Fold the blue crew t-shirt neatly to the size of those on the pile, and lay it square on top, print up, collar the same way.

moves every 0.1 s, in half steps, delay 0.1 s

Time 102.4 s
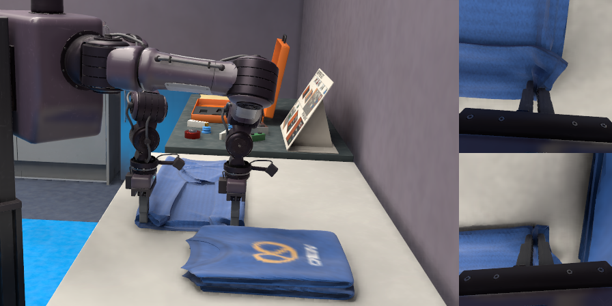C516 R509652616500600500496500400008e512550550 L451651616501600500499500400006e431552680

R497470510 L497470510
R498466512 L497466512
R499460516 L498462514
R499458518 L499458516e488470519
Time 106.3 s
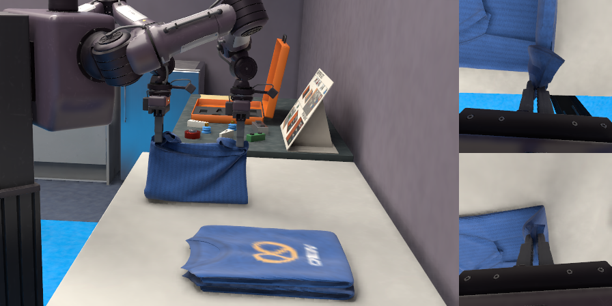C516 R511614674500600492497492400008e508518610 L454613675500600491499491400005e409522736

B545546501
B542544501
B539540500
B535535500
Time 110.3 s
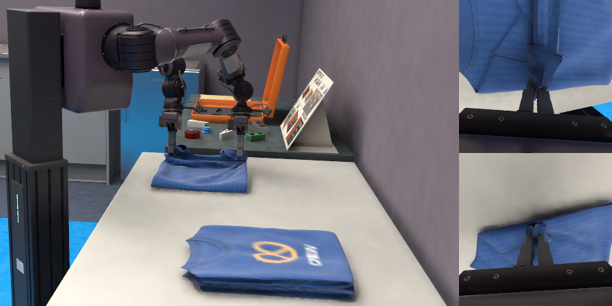C516 R514642744500595470493470405007e494541701 L457641746501594467496467406005e397542799

R499518510494500498500 L500518513496500501500
R498516508496500499500 L499516510496500501500
R496512507498500499500 L499514510496500499500
R498506501
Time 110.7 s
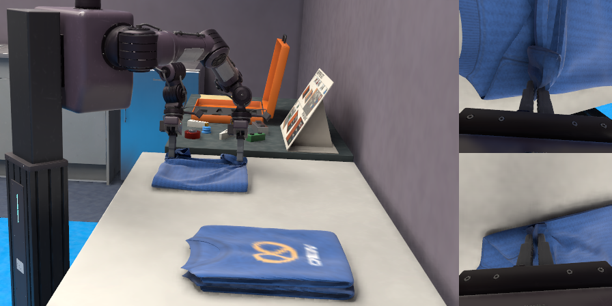C516 R514647747500594467493467406007e486549707 L457646749500593463496463407005e396545800

R497500497 L498502499498500499500
R498498493500500500500
hold
L501498498
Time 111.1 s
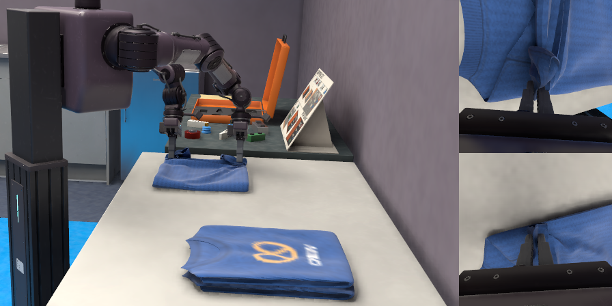C516 R514648749500594466493466406007e483552709 L457647750501592462496462408005e396546800

R498498493
hold
L499498496
L502496494
hold
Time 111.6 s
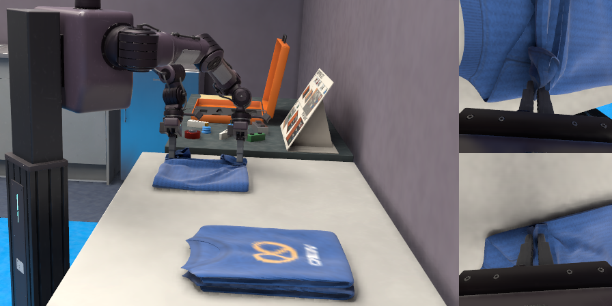C516 R514648749500594466493466406007e483552709 L457647749501592462496462408005e396546800

hold
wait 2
R497496489502500501540 L499496496504500501540
R497490489506500500540 L497490495508500500540
R499488489508500500540 L500488494511500499540
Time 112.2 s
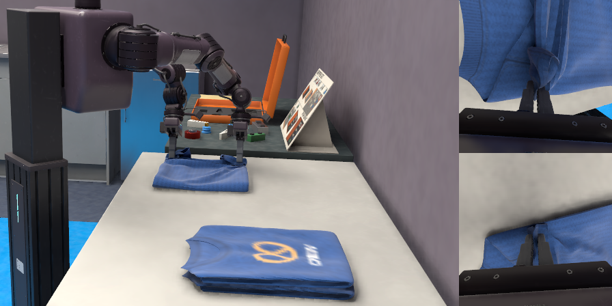C516 R514648748500594467493467406007e484551708 L457646749501593463496463407005e396545800

R498488491510500501540 L502490494513500500540e516482494
R498494491513500500540 L499494496515500500540
R498498493516500501500 L500496494518500501528
R497500495521500500500 L500500494525500501500
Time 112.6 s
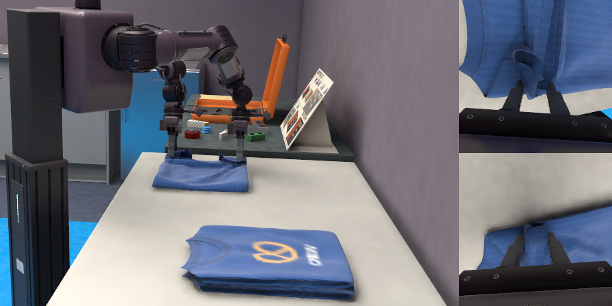C516 R514646747501597476493476403047e497543698 L457645749501596473496473404052e401541798

R498502493525500501500e555496435 L500504494527500500500
R498504493525500501500 L500506494525500501500
R497506495520500502500 L499506496521500500500
R496504499516500501500 L498504499516500501500
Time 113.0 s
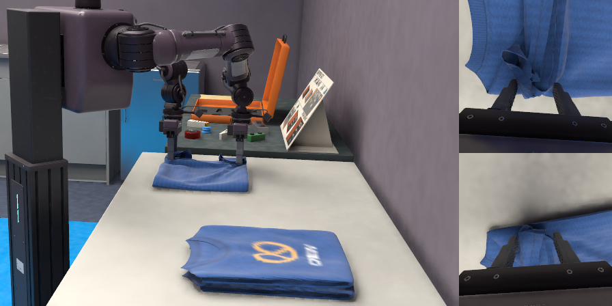C516 R514646746500600491493491401058e506542686 L457645747500599490496490401058e407540794

R496504501513500500500 L498504501513500500500
R496504501511500499500 L500504500511500499500
R496502499508500500500 L498504499508500500500
R498500499 L499502498
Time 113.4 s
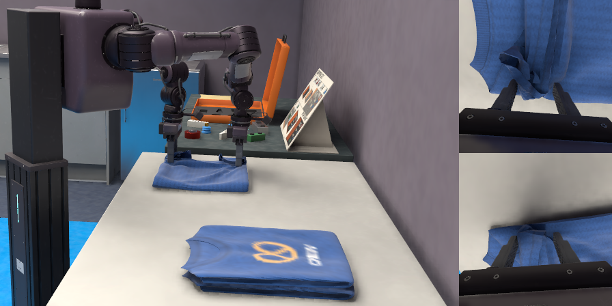C516 R513648747500600502493502400058e510542679 L458647748500600501496501400058e412539791

R498500499502500501500
hold
R498498499
hold
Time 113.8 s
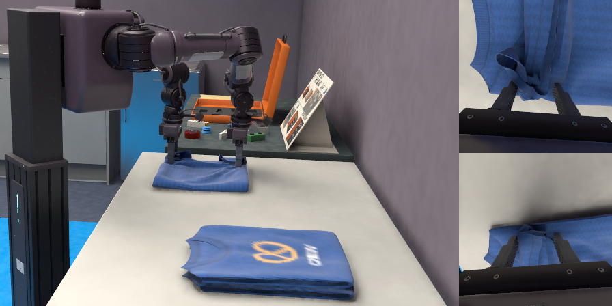C516 R513648747500600504493504400058e511543678 L458647747500600502496502400058e413540790

hold
R499498498 L496500499
R501500496 L496500501
hold
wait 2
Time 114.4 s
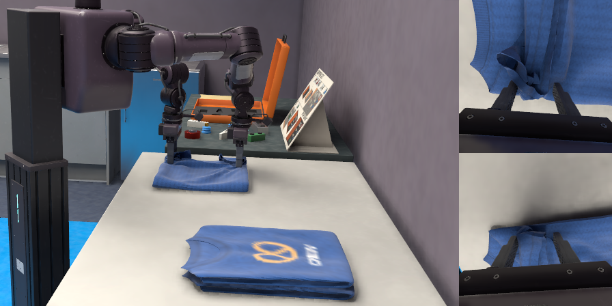C516 R514648746500600504493504400058e511543677 L457647748500600502496502400058e413540790

hold
R498498501 L498500499
L498502501
R498498501 L497502503
R497498503 L499502504
R496498505 L499502504
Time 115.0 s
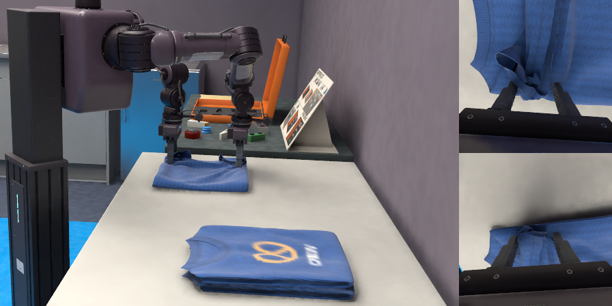C516 R514648747500600504493504400058e510543678 L457648748500600502496502400058e413540790

R496500505 L498502506
R498500506 L498502508
R498498508 L497502510
R497498510 L497502510
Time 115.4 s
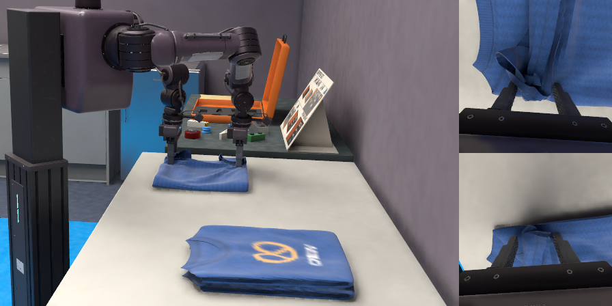C516 R514648749500600504493504400058e510543680 L457649750500600502496502400058e412540791

R497500511 L497500510
R498500514 L498500514
R499500516 L499500518
R499498518 L498498520
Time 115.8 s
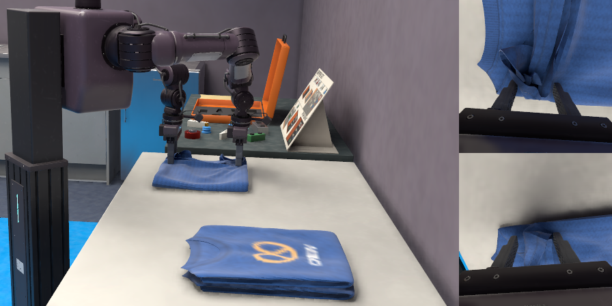C516 R514648752500600504493504400058e508544682 L457649753500600502496502400058e411540792

R498498520 L498498522
R498498520 L498500522
R496500520 L498500520
R499500518 L498498520e498492499
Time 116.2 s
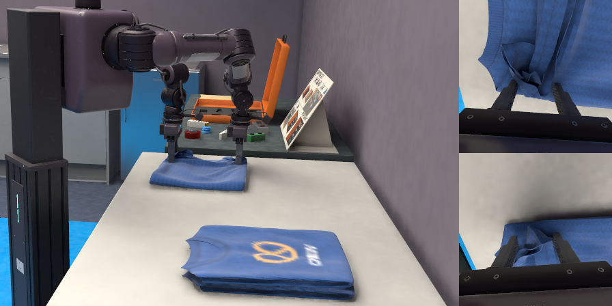C516 R514649757500600504493504400058e506545686 L457649758500600502496502400058e408540794

R499500516 L497498518e498490499
R497500516 L497498516e495500503
R497500516 L497500516
R497500516 L499500516
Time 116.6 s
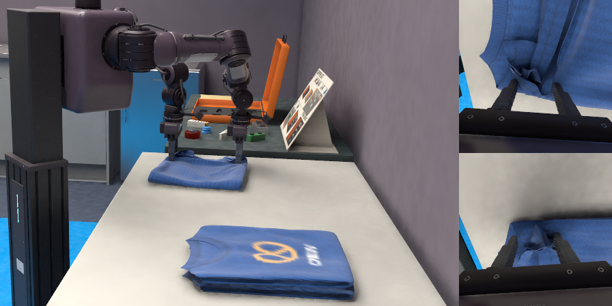C516 R514649761500600504493504400058e502546692 L457649762500600502496502400058e406538795

R498500514 L497500516
R498500512 L498498514
R498500512 L498498512
R499500510 L500498513
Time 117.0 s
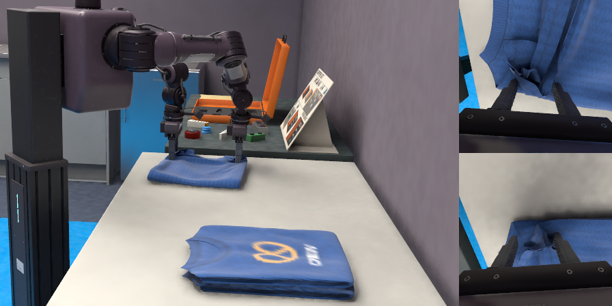C516 R513649765500600503493503400058e500547694 L457649765500600502496502400058e405538796

R500500508 L498498512
hold
hold
hold
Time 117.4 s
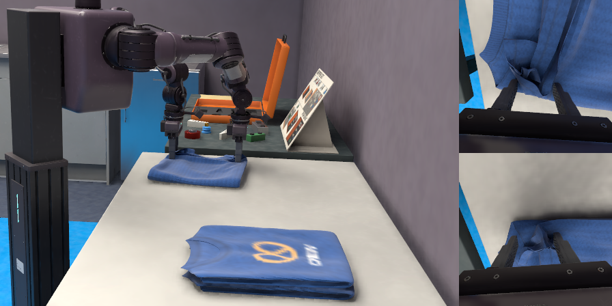C516 R514650767500600503494503400058e498548697 L457649768500600502496502400058e404538796

hold
hold
R499492498500500500532 L500494500502500501532
R497486497 L500486500
R497480495 L499478498
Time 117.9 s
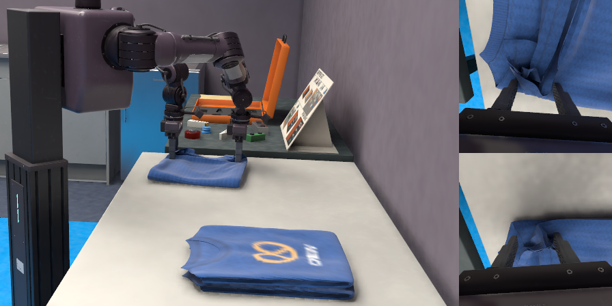C516 R514649767500600503493503400058e498548697 L457649768500600503496503400058e404538796

R499474496 L497474497
R499466498 L499468498
R497462497 L501462498
R497458497498500499500 L499458496498500499500
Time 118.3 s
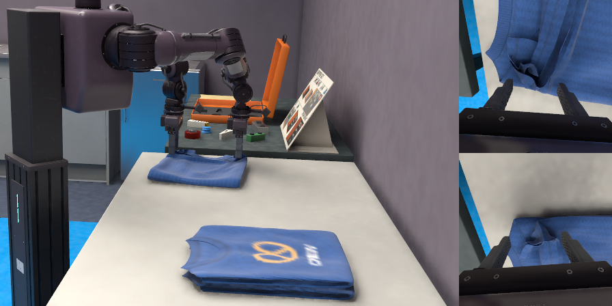C516 R514644766500600504493504400090e499545695 L457643768500600503496503400080e402535796

R499454496 L497454495e490474499
R498448493498500499500 L497448495496500499500e488472498
R498446491496500501500 L498446493496500501500e488474498
R498450491 L500450494e490476499
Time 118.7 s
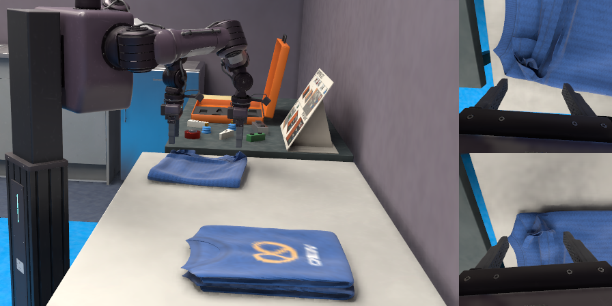C516 R514632766500600502493502400090e500537694 L457631767501600501496501400090e398528797

R496458493498500499500 L500458494498500501500e492484500
R500474494 L500474494e496490499
L499492498500500500500
hold
